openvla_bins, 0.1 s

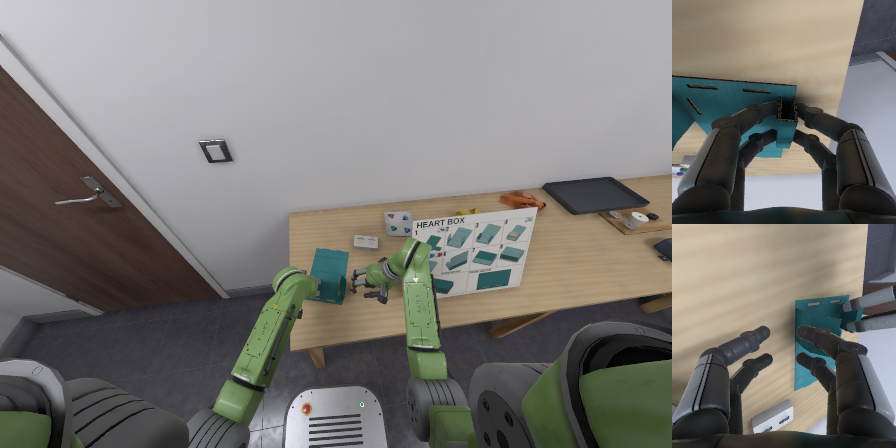R 85 213 748, -45 53 72, -88 -40 -26, 29, tips 18 -23 147, 18 22 146, -18 22 147, -18 -22 146. L -100 223 797, 4 27 96, -100 -7 6, 13, tips 18 17 145, 18 -12 146, -18 -14 146, -18 15 146. Base. Head -3 49. Camera 776, 0 -65 -76

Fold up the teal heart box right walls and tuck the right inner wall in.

124 127 128 128 128 128 58 128 128 128 128 128 128 128 128 128 128 128 128 128 128 128 128 128 128 0 128 128 128 128 128 128 128 128 128 128 128 128 128 128 128 128 128
